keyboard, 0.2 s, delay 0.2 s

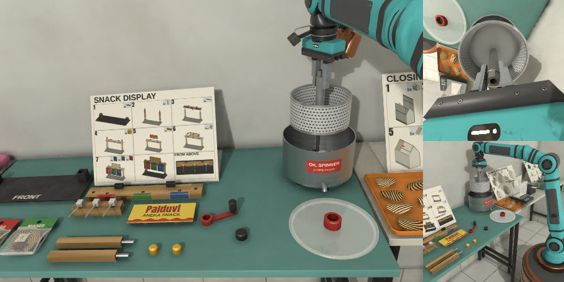R 266 346 896, 0 100 0, -48 0 88, 24. Camera 641, -5 48 87, 99 11 0

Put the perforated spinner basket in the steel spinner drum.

> f39 x23
